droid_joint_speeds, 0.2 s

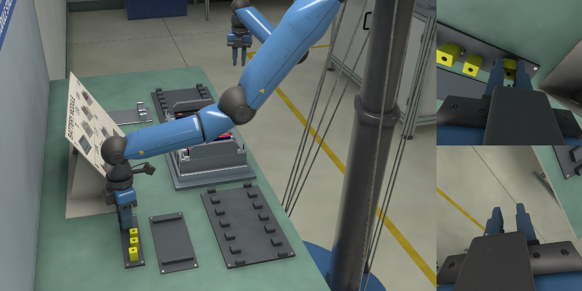R joints 48 6 105 0 -110 -134, 336 -499 117, 0 0 -100, 100 -8 0, 24. L joints 20 30 50 0 -81 15, 571 396 17, 0 0 -100, 58 -82 0, 19. Torso joints 832. Base. Camera 206 1384 895, 10 -84 -53, -99 -11 0

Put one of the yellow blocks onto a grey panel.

[0.00, 0.00, 0.00, 0.00, 0.00, 0.00, 0.75, -0.03, -0.08, 0.29, 0.00, -0.21, 0.03, 0.90, 0.000, 0.000, 0.000, 0.00]
